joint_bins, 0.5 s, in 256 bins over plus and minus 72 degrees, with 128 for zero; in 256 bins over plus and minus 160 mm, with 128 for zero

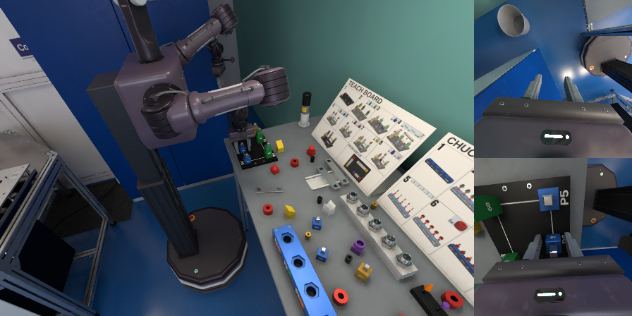R joints 97 6 -115 113 -65 -3 103, 320 15 32, 0 0 -100, -100 -2 0, 46. L joints 115 3 106 108 66 19 -48, 322 534 142, -1 0 -100, -43 -90 0, 46. Torso joints 787. Base. Camera 180 -795 707, 10 74 -66, 97 -22 -11

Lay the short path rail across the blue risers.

134 131 135 133 122 135 131 107 128 128 128 128 128 128 128 106 128 128 128 128
